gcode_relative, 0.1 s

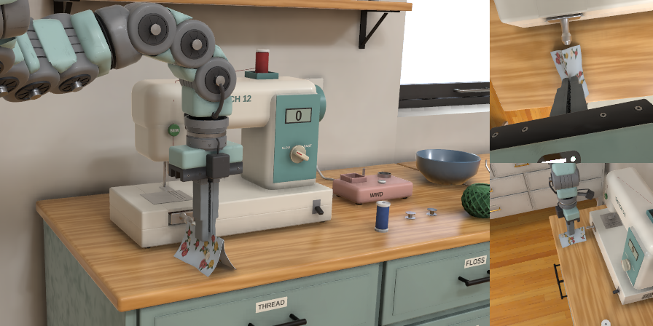R 504 197 55, 1 0 -100, 99 11 1, 2. Camera 49 -743 407, 48 85 -22, 88 -48 3

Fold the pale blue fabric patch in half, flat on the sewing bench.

G91 G1 X-0.5 Y0.1 Z4.5 A0.1 B-0.1 C-1.7 S5.7
